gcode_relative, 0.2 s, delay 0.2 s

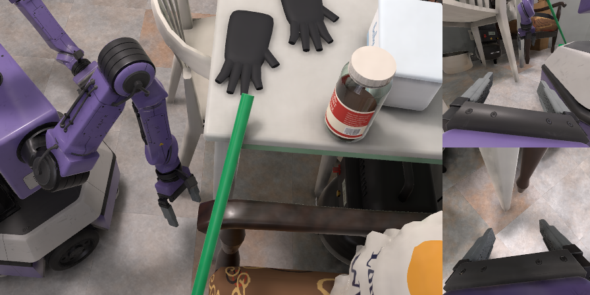R 289 -395 218, -6 -49 -87, -95 -23 20, 94. L 352 70 205, 3 -100 -7, -97 -2 -24, 94. Camera -37 -852 1481, 36 37 -86, 75 -66 4

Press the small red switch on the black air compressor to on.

T1 G91 G1 X0.1 Y0.1 Z0.0 A-0.4 B0.3 C0.0 S54.0
T2 G91 G1 X0.1 Y-0.1 Z0.6
